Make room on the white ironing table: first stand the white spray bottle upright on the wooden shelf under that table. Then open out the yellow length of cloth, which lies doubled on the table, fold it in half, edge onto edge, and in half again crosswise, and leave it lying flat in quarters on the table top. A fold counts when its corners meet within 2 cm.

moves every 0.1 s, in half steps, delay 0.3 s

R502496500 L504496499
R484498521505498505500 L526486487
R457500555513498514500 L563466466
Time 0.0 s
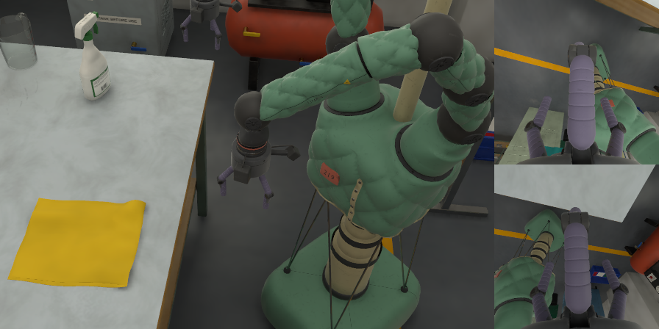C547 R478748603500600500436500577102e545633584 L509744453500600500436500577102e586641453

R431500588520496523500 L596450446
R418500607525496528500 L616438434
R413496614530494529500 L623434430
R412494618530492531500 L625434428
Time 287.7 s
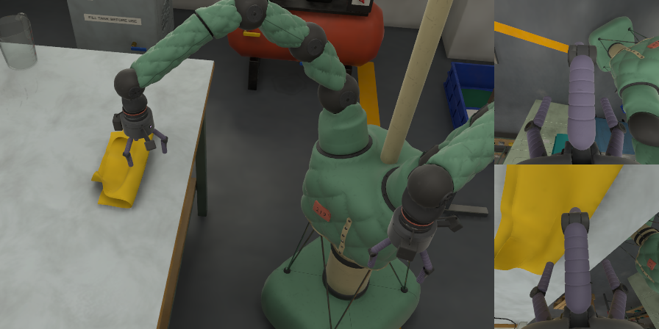C547 R439788521505600500556497583102e508692557 L586746409500600500436500577102e654668462

R526534499
R528528499e508508501
R528526499
R526526499
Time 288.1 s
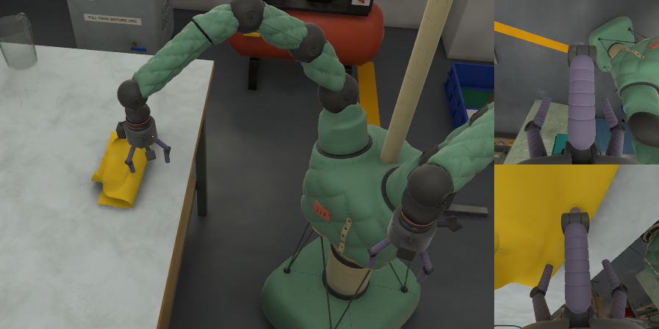C547 R441795520506600500558497581102e507694556 L586746409500600500436500577102e654668462

R520528498
R514524499
R508518501
hold
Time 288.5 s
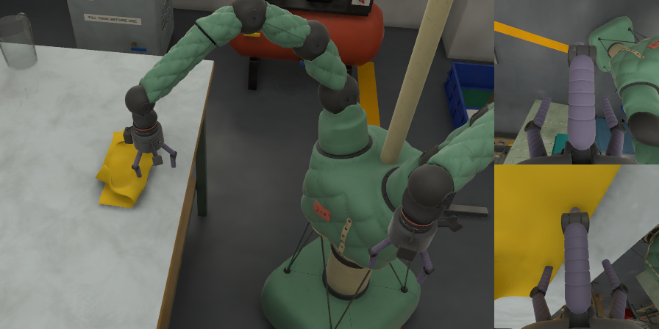C547 R445799520506600500558497581102e508695557 L586746409500600500436500577102e654668462

hold
R504502499
hold
hold
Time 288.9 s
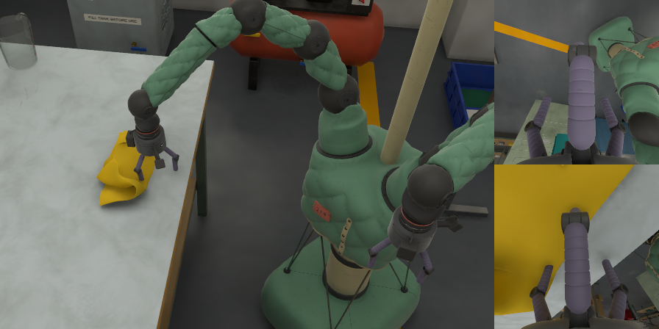C547 R446801520505600500558497581102e508695557 L586746409500600500436500577102e654668462

hold
hold
hold
R497502505498484498500
R491502508498468498500
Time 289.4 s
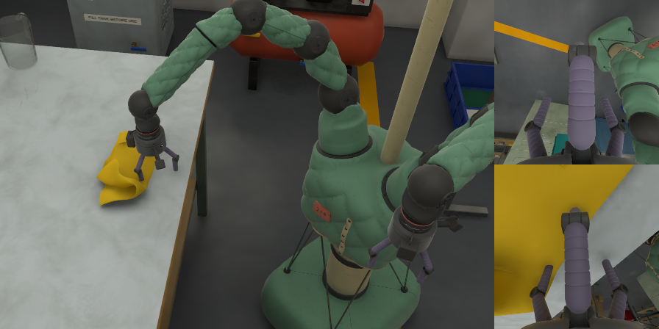C547 R446801520505600500558497581102e508695556 L586746409500600500436500577102e654668462

R484502511498454498500
R480502512498448498500
R480500512498446498500
R480500512498444500500
R480500512498444500500
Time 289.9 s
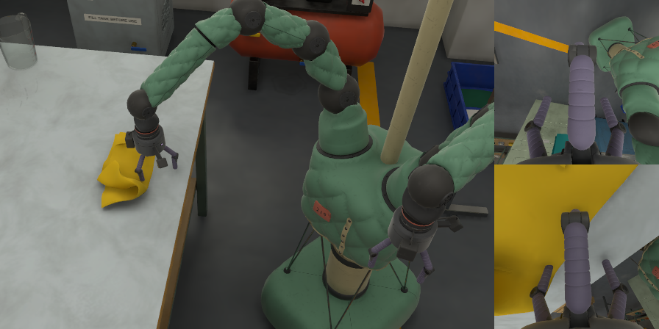C547 R444802521505600501545497589102e507696556 L586746409500600500436500577102e654668462

R480500512500444500500
R480500512500446498500
R480500512500446498500
R480500514500446498500
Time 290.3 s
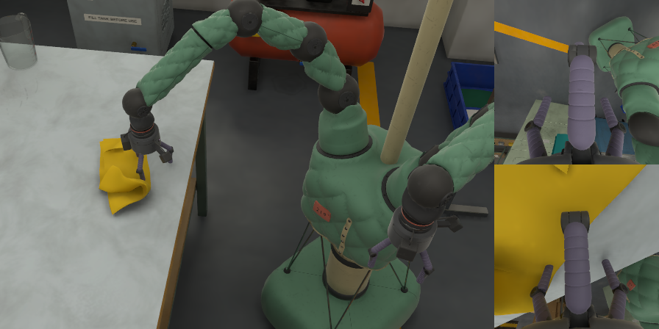C547 R440802523505600502514497599101e505697556 L586746409500600500436500577102e654668462

R480500514500446500500
R480500512500444500500
R482500511500444500500
R481500510500444500500
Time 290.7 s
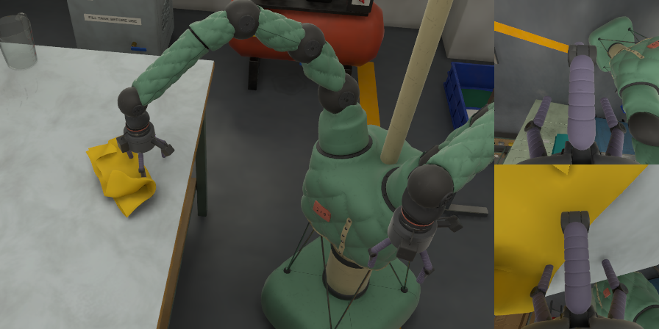C547 R437802525504600503489497599101e504699556 L586746409500600500436500577102e654668462

R483500509500446498500
R483502509500446498500
R485502507502446500500
R487500505502444500500
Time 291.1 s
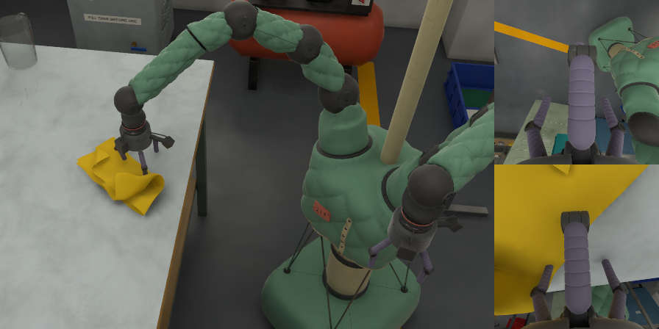C547 R434802526503600504461497592101e503700556 L586746409500600500436500577102e654668462

R489500504502444500500
R491502504502444500500
R492502501500446500500
R494502501500446500500
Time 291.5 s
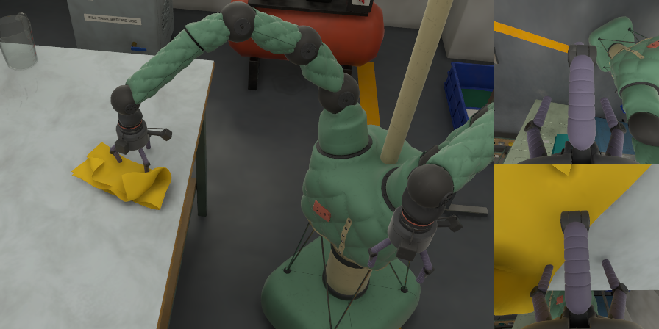C547 R431802527502600505437497578101e501701556 L586746409500600500436500577102e654668462

R494502499500446498500
R496502499502444498500
R495502497502444500500
R497500494502444500500
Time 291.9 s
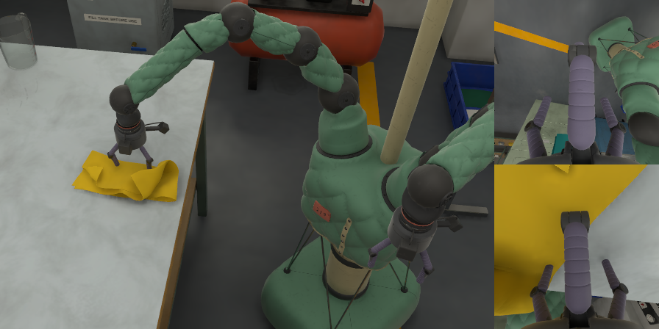C547 R430802527500600505416497554101e501701556 L586746409500600500436500577102e654668462

R499500494502444500500
R501502492502444500500
R501502492502444500500
R501502492500446500500
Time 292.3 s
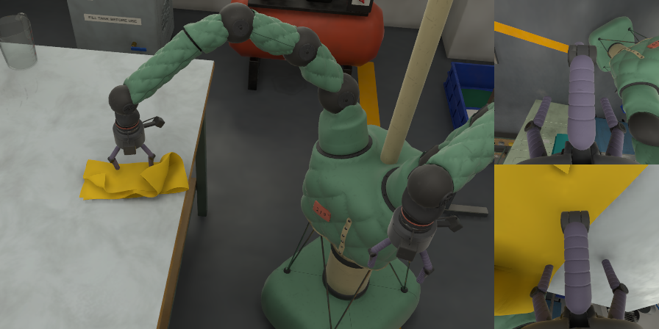C547 R429802527498600505404497527101e501701556 L586746409500600500436500577102e654668462

R501502492500446500500
R501502494502446500500
R502502491502444500500
R502502491502444500500
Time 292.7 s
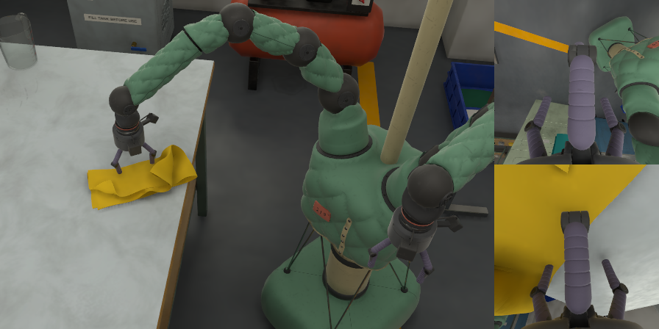C547 R428802526497600504400497502101e501701555 L586746409500600500436500577102e654668462

R502502491502444500500
R501502492502444500500
R501502494500444500500
R501502494500444500500
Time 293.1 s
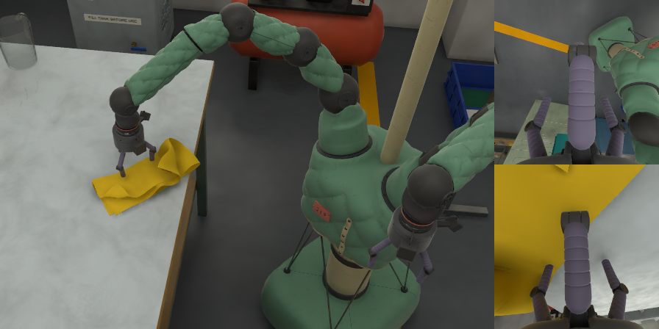C547 R428802524496600503404497471101e501701555 L586746409500600500436500577102e654668462

R501502494500446500500
R501502492502446500500
R501502492502444500500
R504502491502444500500
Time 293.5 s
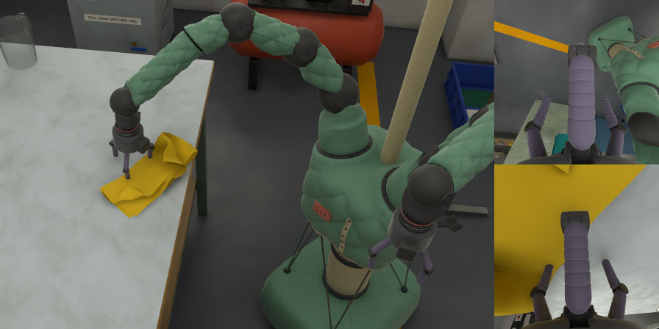C547 R428802523495600502417497444101e501700555 L586746409500600500436500577102e654668462

R513502494500446502500
R529500493500462502500
R548500493
R566502492
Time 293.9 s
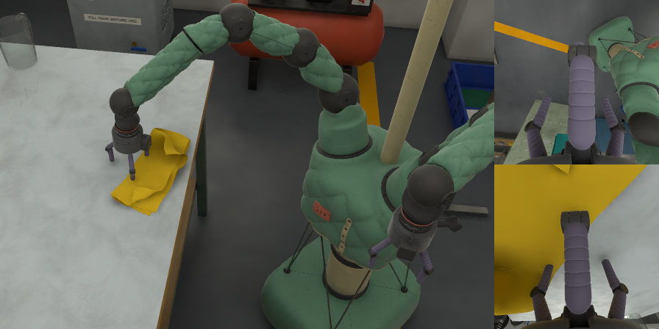C547 R428802522495600501436497423101e501700555 L586746409500600500436500577102e654668462

R578502492
R586502492500500500500
R588502492
R588502492500502498500
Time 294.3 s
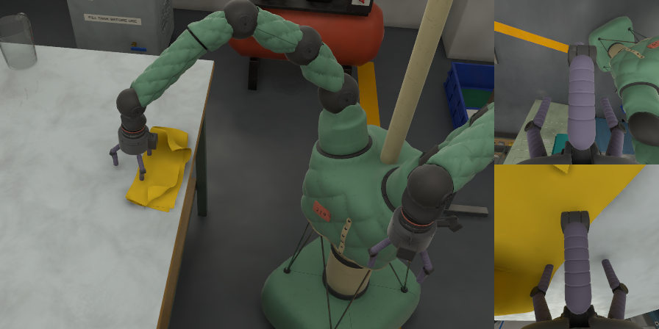C547 R434802521494600500443497418101e505696556 L586746409500600500436500577102e654668462

R588502492
R588502492
R584502493500502500500
R564502494
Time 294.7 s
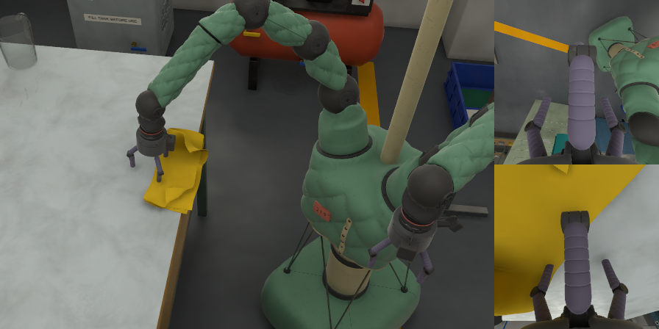C547 R448802519494600500443497418101e512690558 L586746409500600500436500577102e654668462

hold
hold
R508502501
hold
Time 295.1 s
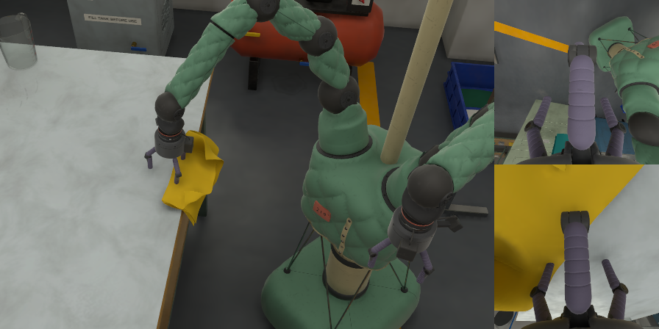C547 R458802519494600500442497419101e517686560 L586746409500600500436500577102e654668462

hold
hold
hold
hold
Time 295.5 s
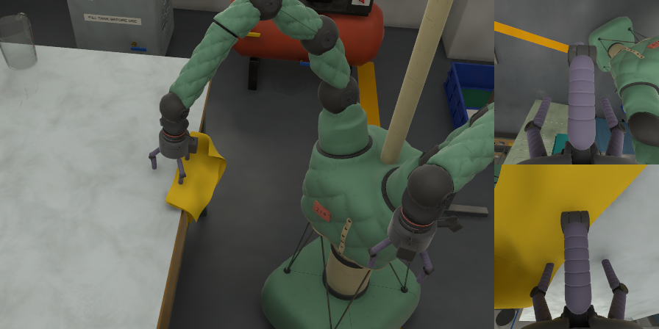C547 R459802518494600500442497419101e517686560 L586746409500600500436500577102e654668462

hold
hold
hold
hold
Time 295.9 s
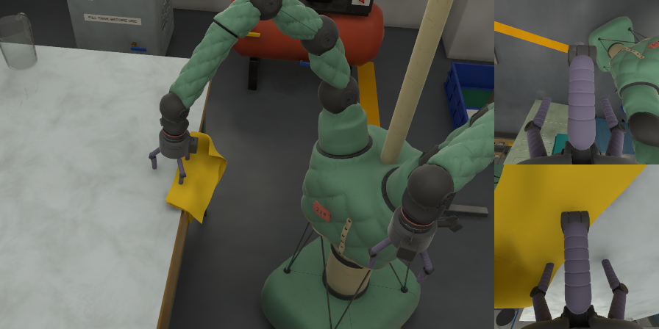C547 R459802518494600500442497419101e517686560 L586746409500600500436500577102e654668462

hold
hold
hold
hold
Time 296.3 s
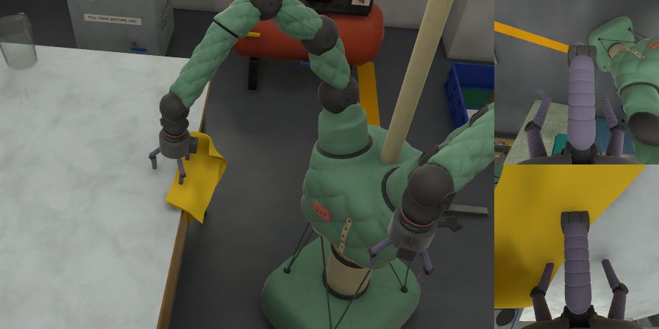C547 R459802518494600500442497419101e517686560 L586746409500600500436500577102e654668462

hold
hold
hold
hold
